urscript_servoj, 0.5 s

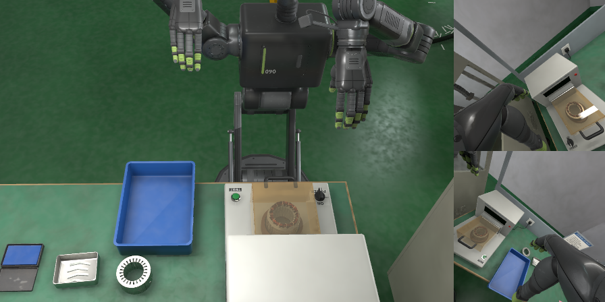R joints 4 138 44 92 127 -87 32, 343 -271 499, 0 0 -100, 100 0 0, 96, tips 15 -12 123, 21 106 124, 4 106 125, -13 107 122, -28 104 102. L joints 127 15 -71 67 -99 106 -129, 497 57 461, 0 0 -100, -100 0 0, 96, tips 15 12 123, 21 -106 124, 4 -106 125, -13 -107 122, -28 -104 102. Torso joints 305. Camera 1211 -212 1178, -63 1 -78, 1 100 1
servoj([0.0659, 2.4064, 0.7664, 1.5979, 2.2222, -1.5215, 0.5622]) # right
rq_move(0) # right
set_thumb([0.015, -0.012, 0.123]) # right
set_index([0.021, 0.106, 0.124]) # right
set_middle([0.004, 0.106, 0.125]) # right
set_ring([-0.013, 0.107, 0.122]) # right
set_little([-0.028, 0.104, 0.102]) # right
servoj([2.2096, 0.2549, -1.2470, 1.1695, -1.7325, 1.8437, -2.2552]) # left
rq_move(0) # left
set_thumb([0.015, 0.012, 0.123]) # left
set_index([0.021, -0.106, 0.124]) # left
set_middle([0.004, -0.106, 0.125]) # left
set_ring([-0.013, -0.107, 0.122]) # left
set_little([-0.028, -0.104, 0.102]) # left
set_torso([0.305])

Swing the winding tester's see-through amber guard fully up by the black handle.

servoj([0.0648, 2.4053, 0.7656, 1.5991, 2.2219, -1.5200, 0.5627]) # right
servoj([2.1915, 0.3420, -1.3248, 1.4465, -1.7353, 1.7469, -2.0696]) # left
rq_move(13) # left
set_thumb([0.015, 0.007, 0.124]) # left
set_index([0.021, -0.101, 0.126]) # left
set_middle([0.004, -0.101, 0.125]) # left
set_ring([-0.013, -0.101, 0.122]) # left
set_little([-0.028, -0.100, 0.104]) # left
